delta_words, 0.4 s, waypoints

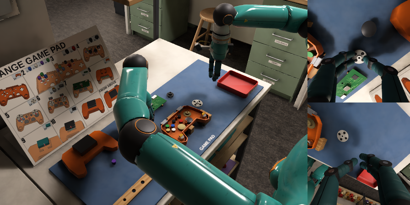R 222 618 856, 0 100 0, 7 0 100, 3, tips 0 -11 146, 12 9 147, -12 9 147. L -54 692 679, 0 100 0, -100 0 5, 19, tips 0 19 145, 12 -17 147, -12 -18 147. Base. Camera 720, 0 66 75, 100 0 0

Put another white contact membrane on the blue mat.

R tipaway 0 close 1t500500500i500500500m500500500 L right 0 open 5t500502500i500497500m500498500 B500500500
